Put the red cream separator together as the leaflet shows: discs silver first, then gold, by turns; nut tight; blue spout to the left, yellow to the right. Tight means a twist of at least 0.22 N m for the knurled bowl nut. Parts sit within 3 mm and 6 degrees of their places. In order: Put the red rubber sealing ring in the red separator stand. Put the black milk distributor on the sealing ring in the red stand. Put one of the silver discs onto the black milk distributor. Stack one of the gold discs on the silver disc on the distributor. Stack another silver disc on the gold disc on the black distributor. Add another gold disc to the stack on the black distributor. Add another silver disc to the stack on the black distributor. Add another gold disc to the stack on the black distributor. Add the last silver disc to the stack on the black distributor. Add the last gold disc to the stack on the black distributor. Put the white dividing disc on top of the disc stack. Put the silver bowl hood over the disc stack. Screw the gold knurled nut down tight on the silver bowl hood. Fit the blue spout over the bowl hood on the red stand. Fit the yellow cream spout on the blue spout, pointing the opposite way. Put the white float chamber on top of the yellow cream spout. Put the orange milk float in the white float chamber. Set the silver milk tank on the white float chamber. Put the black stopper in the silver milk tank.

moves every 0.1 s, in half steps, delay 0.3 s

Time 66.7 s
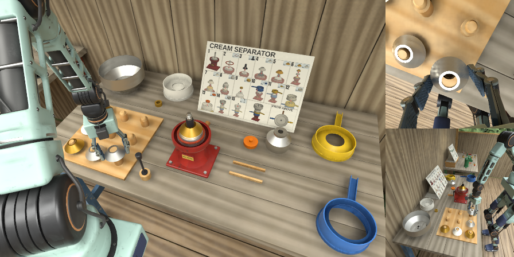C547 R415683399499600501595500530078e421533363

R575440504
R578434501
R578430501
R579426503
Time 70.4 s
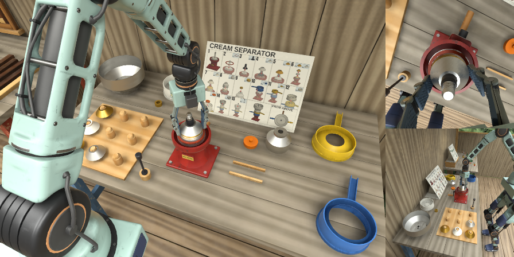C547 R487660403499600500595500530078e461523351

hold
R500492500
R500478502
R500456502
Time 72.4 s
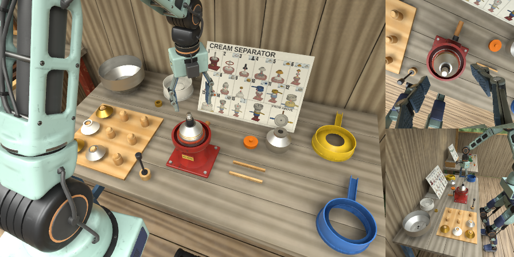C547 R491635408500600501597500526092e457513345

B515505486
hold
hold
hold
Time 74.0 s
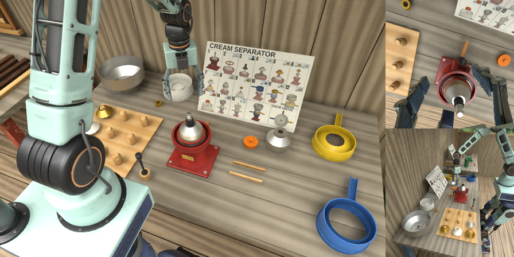C547 R480644429500600500598500518093e455515369

R413534537
R412534537503496501500
R412534537503496501500
R411534535501496502500
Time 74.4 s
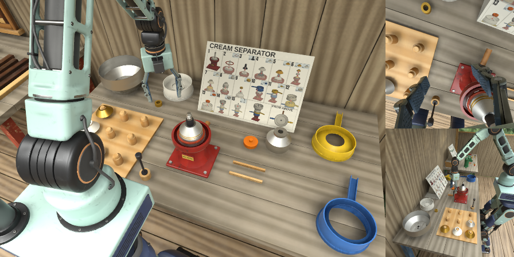C547 R460652437500600500598500520093e447520377

R412532537
R414530538500498500500
R413532537502496499500
R409536536
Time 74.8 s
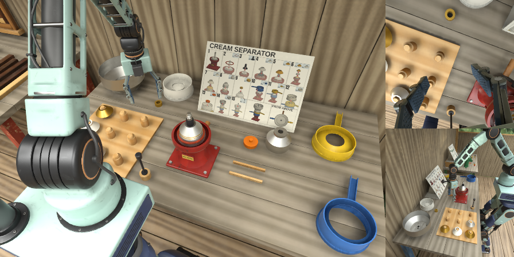C547 R440660445500600500597500523093e439526385

R406536535501496502500
R406536535501496502500
R406534535502496499500
R404536536502496499500
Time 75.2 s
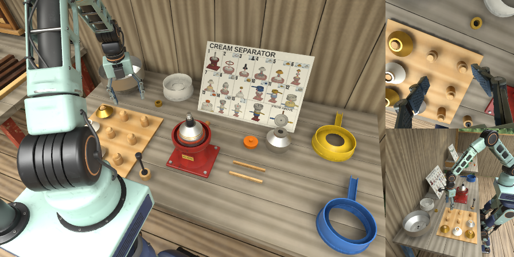C547 R421667453500600500597500525093e428535392

R411536535
R419536534501498502500
R437526525501496502500
R457514515
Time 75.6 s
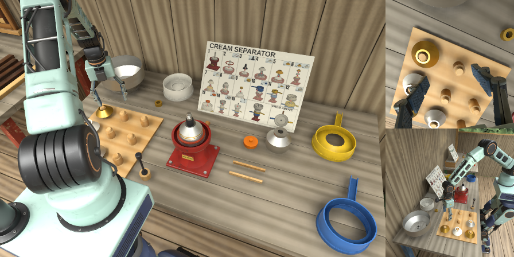C547 R400675461501600500596499528093e416547398

R478504509
hold
hold
hold
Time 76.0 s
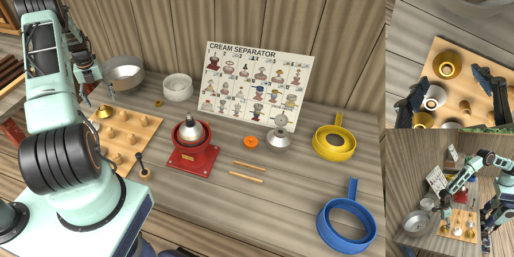C547 R386681467500600499596500529093e409558401

R503516501
R501534504502500499500
R501548502
R497548499
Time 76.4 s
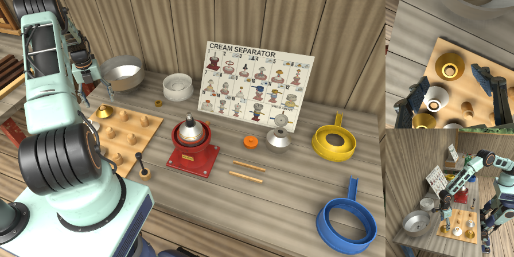C547 R385681467500600500596500529093e409559401

R499540498
R500530500
R501518502
R500508500
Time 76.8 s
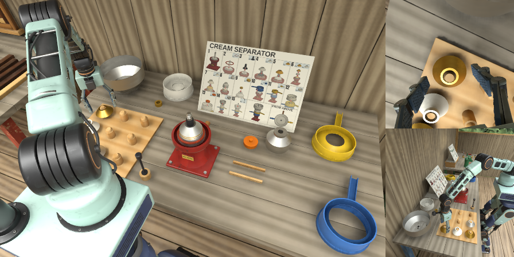C547 R385690467500600500596500529093e408565403

R500502500
R500500500500500500479
hold
hold
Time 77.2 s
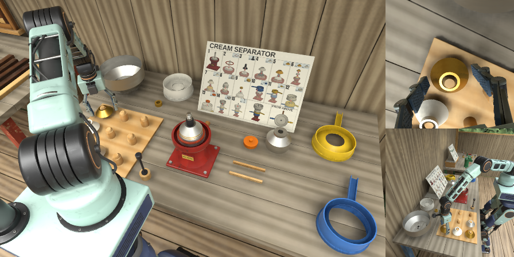C547 R385695468500600501596500529093e408569403

hold
hold
hold
R500500500500500500492
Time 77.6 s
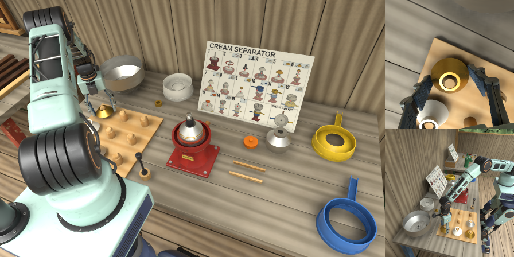C547 R385695468500600501596500529079e408569403

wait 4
R500478500
R500454500
R504434499
R511432496
R522450489
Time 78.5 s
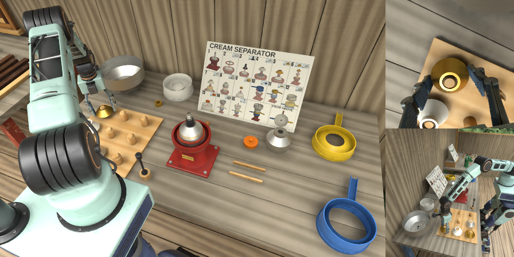C547 R385693468500600501596500529078e408567403

R532472479
R551476465
R568468454e531434475
R579460449e538430470
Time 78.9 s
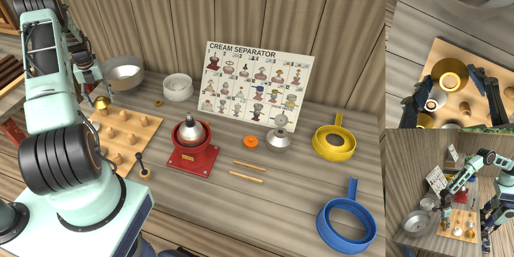C547 R388680466500600501596499529078e410556400

R580458453e544434470
R586460451e548440470
R589462447e549442466
R586460445
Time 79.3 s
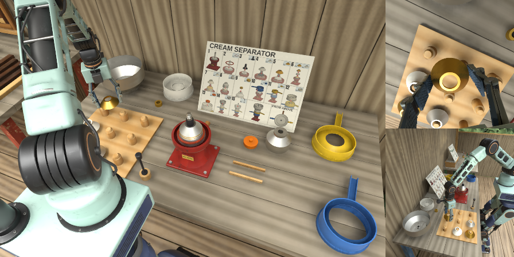C547 R401673457500600502596500530078e417542395

R584456445
R583456448
R583456450
R584458447
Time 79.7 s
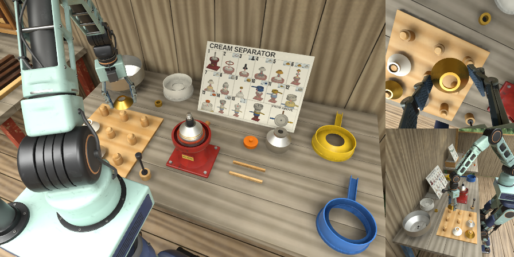C547 R421664446500600501596500530078e428528387

R584460447
R583460450
R581458450
R582460452
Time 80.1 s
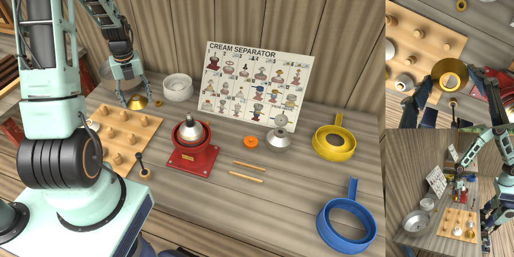C547 R439654434500600501596500530078e438518376

R585462449
R586464446
R587468444
R585478443
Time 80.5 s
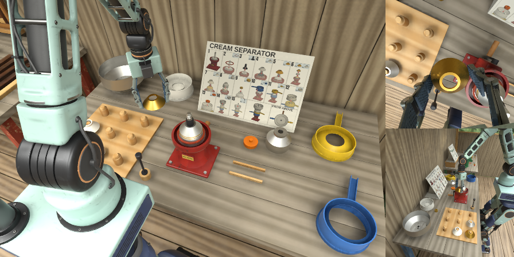C547 R457645423500600501596500530078e446510364

R581490449
R561512463
R538530476
R519540488
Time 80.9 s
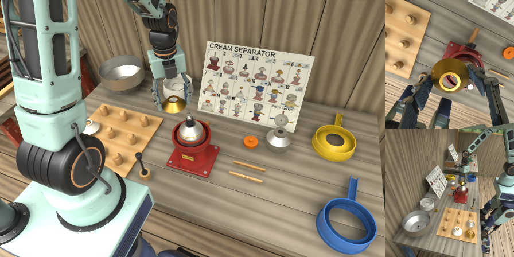C547 R476638410500600501596500530078e451506353

R507540495
R500524500
hold
R500500500
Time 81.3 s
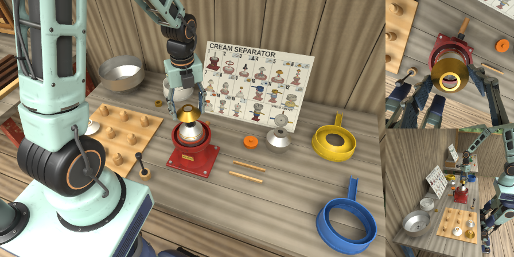C547 R486644404500600500596500530078e456507354

hold
R500504500
R500516500
R500528500
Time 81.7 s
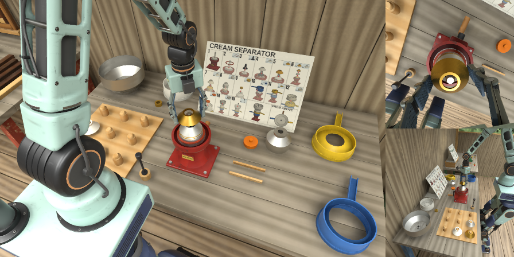C547 R486647404500600501596499530078e457509357

R498532501
R498528501
R498526501
R500524500
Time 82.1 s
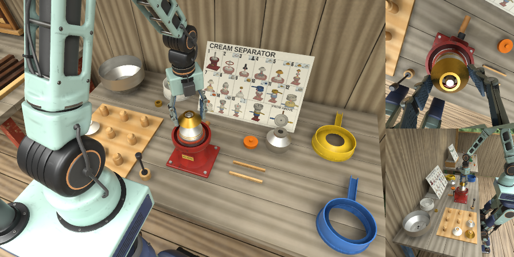C547 R486650404500600500596500529078e458510359

R500520500501500502500
R502516499
hold
R500502500
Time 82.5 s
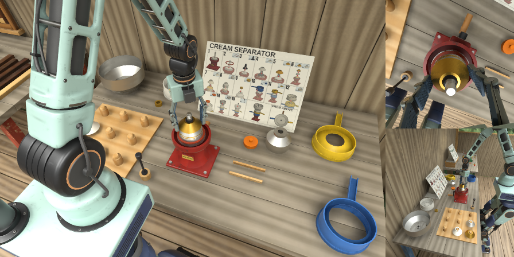C547 R486656404500600500596500529078e460513363

hold
hold
R500500500500500500514
R499500498500500500513
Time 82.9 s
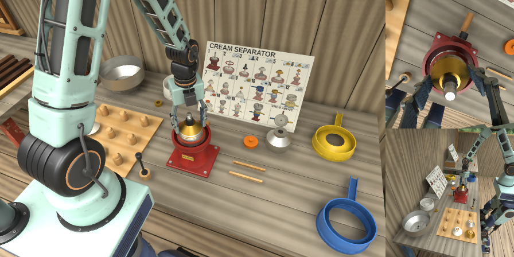C547 R486658404500600501596500529078e462514364

hold
hold
R501496502
R503478501
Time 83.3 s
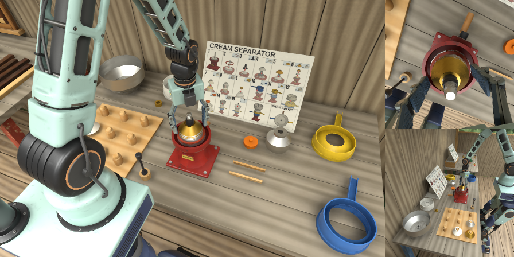C547 R486658404500600501596500529092e462514364

R502456499
R495432498
R483416500
R456426502
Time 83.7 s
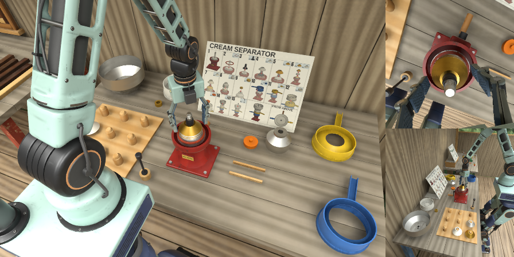C547 R486655404500600501596500529092e461513362

R428450503
R412484505
R403514506498500501505
R403536504
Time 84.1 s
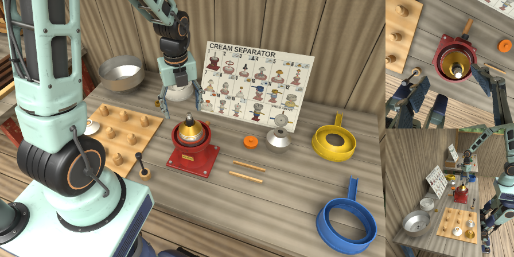C547 R479639404500600501596500529092e453506351

R404546502
R408548502500500500497
R410548506
R410548506
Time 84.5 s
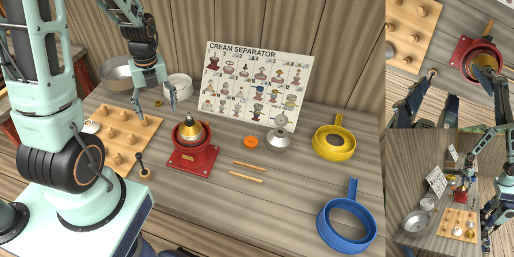C547 R459643405500600500596500529097e446504350

R412548505e460522546
R409548504e454524546
R405548505e449528546
R408546506e447530540
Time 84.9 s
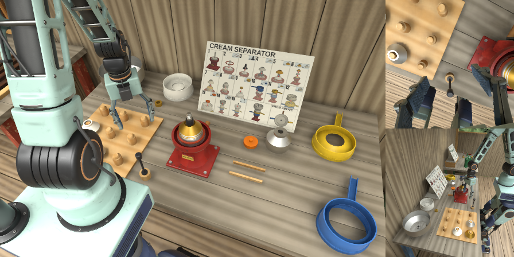C547 R438654406501600500596499529093e440508360

R405546505e442534538
R408546506e439536535
R409548510e436540534
R411550509e437544531
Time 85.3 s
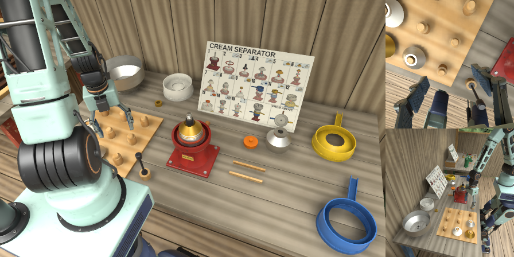C547 R420663407501600500596499529093e428514370

R419546506e441542525
R436536502e455534516
R457524500e471522507
R478512500e486510503
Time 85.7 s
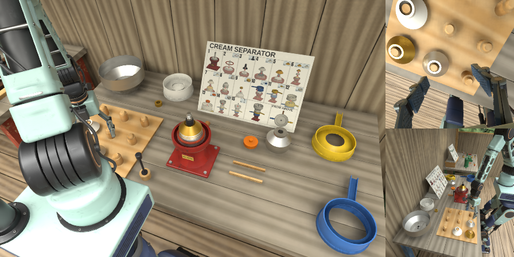C547 R398675409501600500596499529093e413523377

R494502500499500503500e498502501
Re503500501
hold
hold
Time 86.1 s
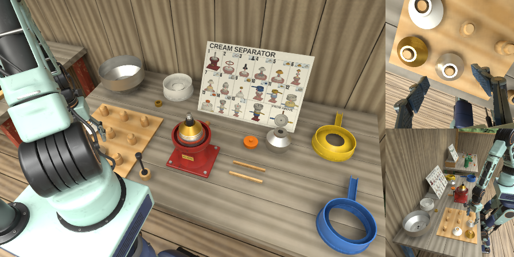C547 R390680409501600500596499529093e405528380

R501520497
R500538496502498499500
R499550498
R500554500
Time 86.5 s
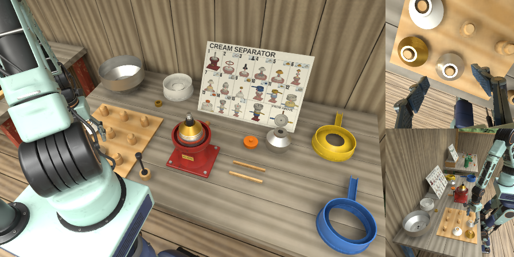C547 R390680409500600500596500529093e405528380

R500546500
R500532500
R500518500
R502510499
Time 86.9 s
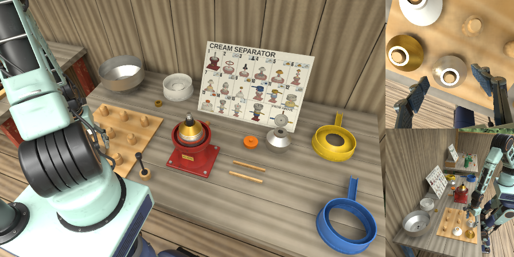C547 R390691409500600500595500530093e402536385

hold
hold
R498500501500500500479
hold
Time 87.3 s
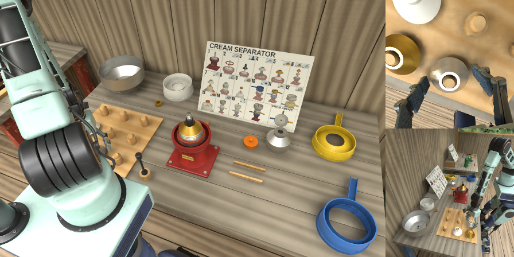C547 R390695409500600500595500530093e400540387

R500500500
hold
hold
hold
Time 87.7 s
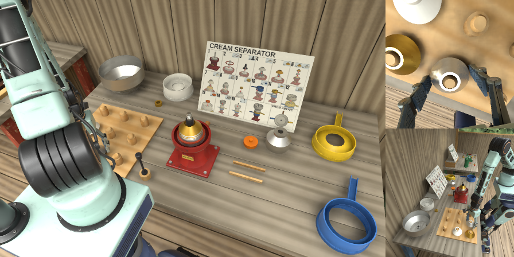C547 R390695409500600500595500530080e400540387

R500500500500500500492
hold
hold
hold
hold
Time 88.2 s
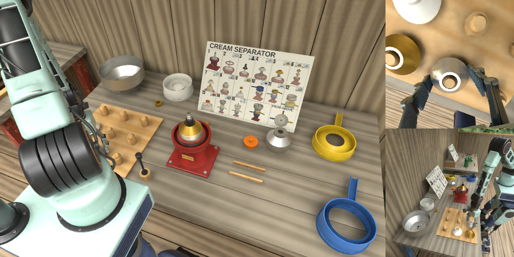C547 R390695409500600500595500530078e400540387

R499478498
R501454497
R504438499
R510434498
R525450499
R542468498
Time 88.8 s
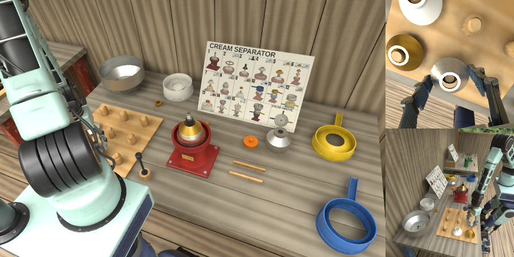C547 R390688408500600501595500530078e402536385

R565468500
R584456499
R592450498
R592446498
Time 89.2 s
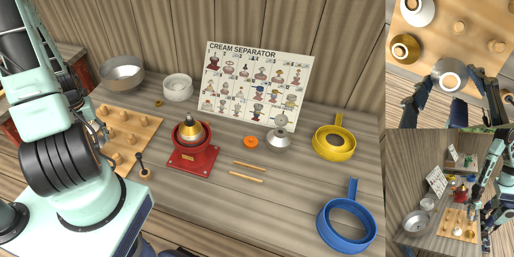C547 R397678408500600500595500530078e408527379

R590446494
R592444494
R594444493500502500500
R592444494
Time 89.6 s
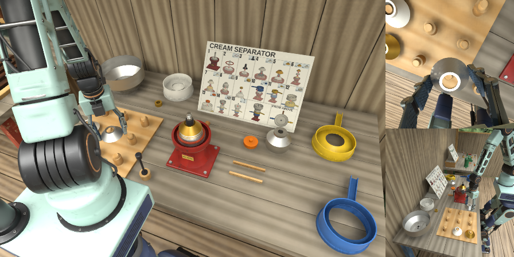C547 R417667408499600501595500530078e424517374

R591444496
R594442497
R596444498
R597448500
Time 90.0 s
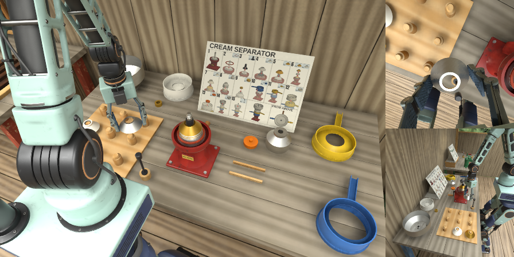C547 R438654406499600501596501529078e438509363

R603452498
R607458492
R606472490
R596490492
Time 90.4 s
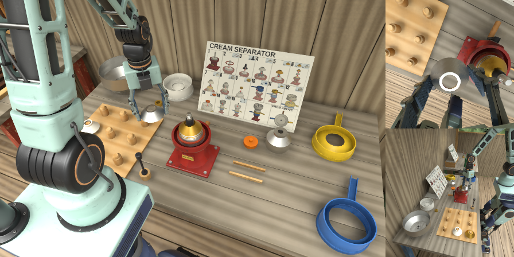C547 R459642406499600501596501529078e445505352

R574516496
R551536499
R528546500
R508544499
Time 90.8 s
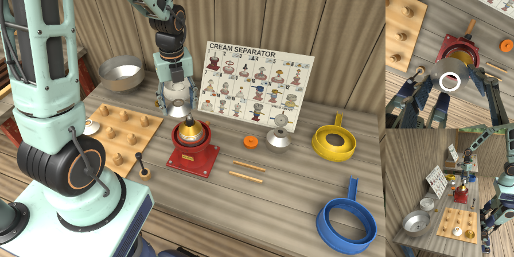C547 R481637404499600501596501529078e451504349

R499526498
hold
hold
R500500500
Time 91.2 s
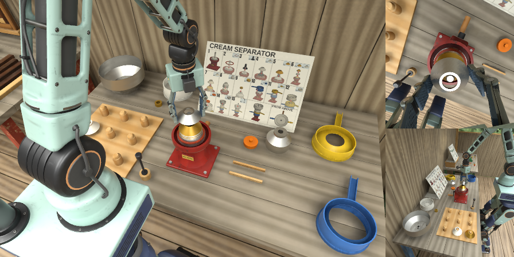C547 R486646404499600500596501529078e457508355

R500504500
R498516501
R499528503499500498500
R501532502
